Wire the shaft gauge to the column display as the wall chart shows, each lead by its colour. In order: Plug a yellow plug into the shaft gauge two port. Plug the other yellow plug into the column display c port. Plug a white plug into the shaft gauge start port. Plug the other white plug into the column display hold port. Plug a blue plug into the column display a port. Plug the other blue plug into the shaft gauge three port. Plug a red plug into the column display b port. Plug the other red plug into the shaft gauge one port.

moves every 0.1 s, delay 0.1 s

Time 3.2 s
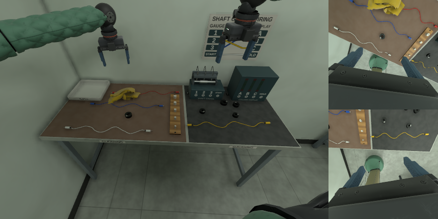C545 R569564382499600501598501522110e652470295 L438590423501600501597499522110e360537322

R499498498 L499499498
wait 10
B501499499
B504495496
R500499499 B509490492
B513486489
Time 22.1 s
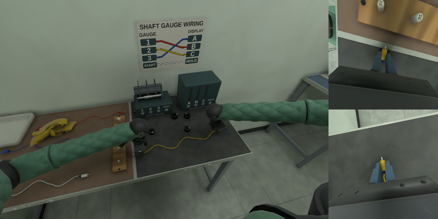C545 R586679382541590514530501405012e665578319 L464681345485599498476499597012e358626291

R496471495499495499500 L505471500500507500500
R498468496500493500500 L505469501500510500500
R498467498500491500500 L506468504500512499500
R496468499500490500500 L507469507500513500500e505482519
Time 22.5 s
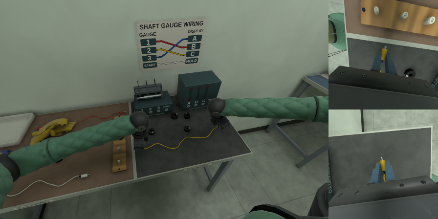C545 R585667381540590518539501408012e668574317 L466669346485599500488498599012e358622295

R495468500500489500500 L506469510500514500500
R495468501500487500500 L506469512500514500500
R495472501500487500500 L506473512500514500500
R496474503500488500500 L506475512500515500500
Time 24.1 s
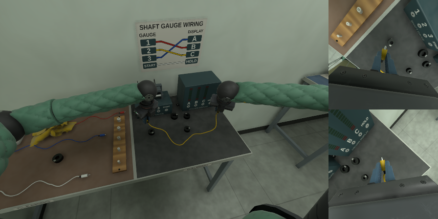C545 R576641388515590541594500465012e675562308 L476644371490599511570499572012e365592318

R493499503500486501500 L504505515500515500500
R493500503500485500500 L504506515500514500500
R493500503501485500500 L504507515500514500500
R492500504501485500500 L504509516501514500500e509497507
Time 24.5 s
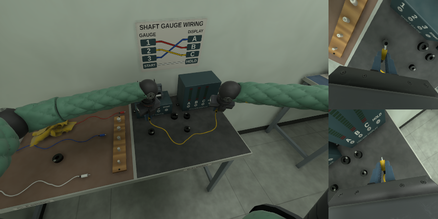C545 R574642390506590543599500486012e675562306 L478647378493599512584499554012e367591320

R492501504500485500500 L504511517501515500500
R492502503500486500500 L503512519500514499500e512510505
R492503503500488500500 L502515521500512499500
R492504503500490500500 L501519521501510500500
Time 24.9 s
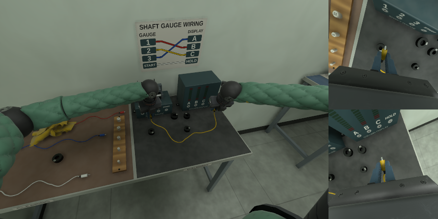C545 R571642392496590543600500508012e676561306 L480653387497599513594498535012e370591322

R493507503500492500500 L500520520501508500500
R494512502500494500500e494502510 L500523518500506500500
R495515501500496500500 L499525517500504500500
R496516501500497500500 L498525516501503500500
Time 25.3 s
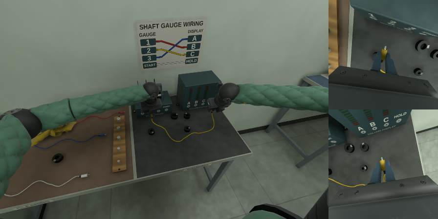C545 R568648394491590542598500519012e675563307 L481663396498599514597499524012e374595323

R496515500 L498523514
R496512500501498500500 L499518512501501500500
R497508499 L498513507
R499505499500500500500 L497509503
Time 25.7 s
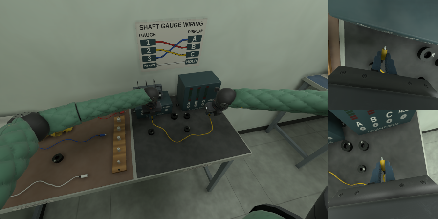C545 R567655395490590543597501522012e673565309 L480674402498599514598499522012e378599323

L498504501
hold
hold
hold
L499499502
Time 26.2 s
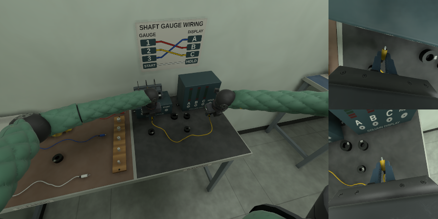C545 R567656395490590542598501522012e673566310 L480676403498599515598499522012e379601323

L497499505
L496499508
L496499508
L497499508
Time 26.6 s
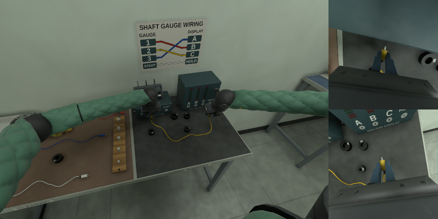C545 R567656395490590542598501522012e673566310 L479676406498599515598499522012e379601324

L497498507
hold
L499498500
hold
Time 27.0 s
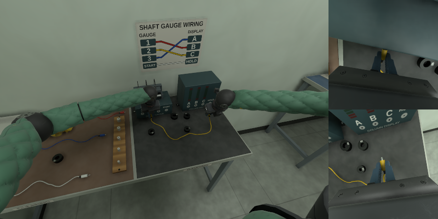C545 R567656395490590542598501522012e673566310 L478676409498599515598499522012e380601324

hold
L500498499
L501497500
L501496501
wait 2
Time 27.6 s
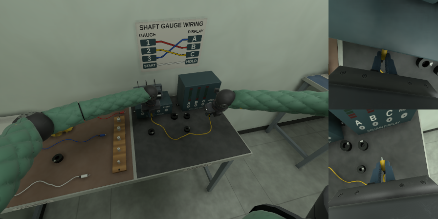C545 R567656395490590542598501522012e673566310 L478675409498599515598499522012e381600325

hold
hold
hold
L500498499
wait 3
L498498499
L497497500
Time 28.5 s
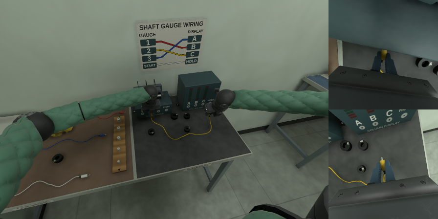C545 R567656395490590542598501522012e673566310 L478675409498599515598499522012e381600325

L497496501
L498496502
L498497503
L498497504
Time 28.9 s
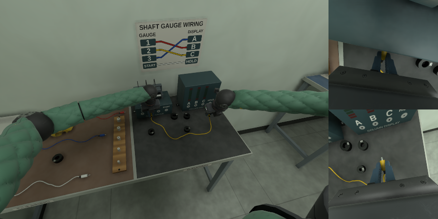C545 R567656395490590542598501522012e673566310 L478675410498599514598499522012e381600325

L498497504
L497497505
R499499499 L497497505501500500500
L497497505e506497505
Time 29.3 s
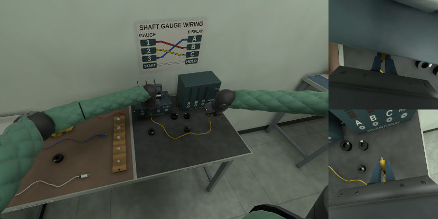C545 R567656395490590542598501522012e673566310 L478675411498599513598499522012e381600325

hold
hold
L498497502
R499498498
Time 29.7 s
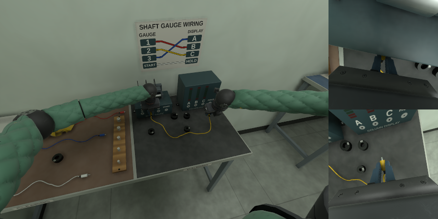C545 R567655395490590542598501522012e673566310 L477675412498599513598499522012e381599326

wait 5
L499497501
L499497500
L499497499
L499497498
hold
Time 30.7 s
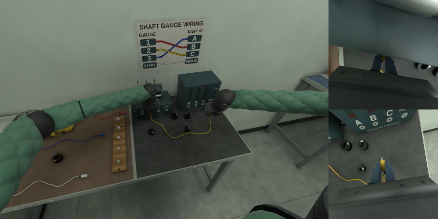C545 R567656395490590542598501522012e673566310 L477675412498599514598499522012e381599326

hold
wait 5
L499496496
hold
L499496495
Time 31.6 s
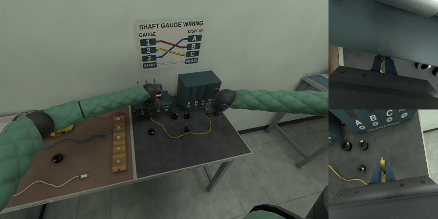C545 R567655394490590542598501522012e673566309 L477675411498599514598498522012e381599325

hold
hold
hold
hold
hold
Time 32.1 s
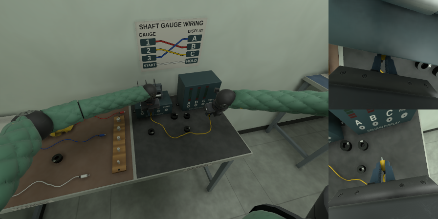C545 R567655394490590542598501522012e673566309 L477675411499599515598498522012e380599325

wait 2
L499496497
hold
L499496498
L499496499
L499497501
L499497502
L498497504
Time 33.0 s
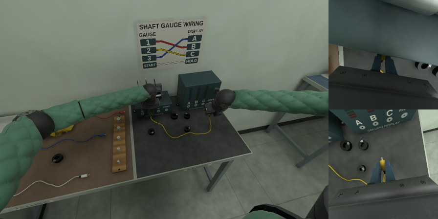C545 R567655395490590542598501522012e673566310 L478675411498599514598499522012e381599326

L497497505
hold
hold
hold
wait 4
